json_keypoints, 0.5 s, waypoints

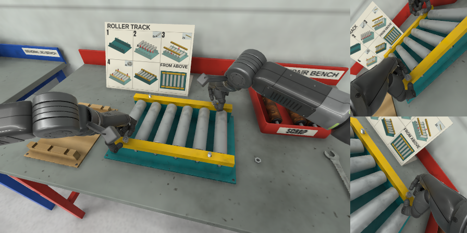R 634 -19 70, 0 -1 -100, 92 38 0, 18, tips 17 24 107, 17 69 107, 6 44 74, -10 41 66, -21 39 59. L 418 239 68, -1 -1 -100, -97 24 0, 17, tips 17 -24 107, 17 -69 107, 6 -43 74, -10 -41 66, -21 -39 60. Base. Camera 156 20 466, 69 16 -70, 20 -98 -3
{"right": {"points": [634.2, -17.7, 190.2, 616.7, -25.8, 70.3, 651.4, -11.5, 70.1], "thumb": [17.3, 23.9, 106.6], "index": [17.0, 69.1, 107.2], "middle": [6.4, 43.9, 74.0], "ring": [-9.9, 40.8, 65.6], "little": [-21.4, 39.3, 59.4]}, "left": {"points": [418.9, 239.4, 188.5, 400.3, 243.1, 68.6, 436.2, 234.2, 68.4], "thumb": [17.0, -24.3, 106.7], "index": [17.1, -69.1, 107.4], "middle": [6.3, -43.4, 73.9], "ring": [-9.8, -40.7, 65.6], "little": [-21.4, -39.2, 59.7]}, "base": [0.0, 0.0, 0.000]}

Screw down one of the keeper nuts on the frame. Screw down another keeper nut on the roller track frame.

{"right": {"points": [635.5, -17.5, 190.7, 628.3, -34.0, 70.6, 643.1, 0.1, 70.8], "thumb": [17.2, 23.9, 106.6], "index": [17.1, 68.8, 107.1], "middle": [6.5, 44.0, 74.0], "ring": [-9.9, 40.6, 65.0], "little": [-21.2, 39.6, 59.3]}, "left": {"points": [417.7, 238.8, 189.3, 401.3, 229.3, 69.4, 433.2, 248.3, 69.2], "thumb": [17.0, -24.2, 106.7], "index": [17.1, -69.2, 107.3], "middle": [6.3, -43.4, 73.7], "ring": [-9.8, -40.6, 64.8], "little": [-21.2, -39.2, 59.8]}}
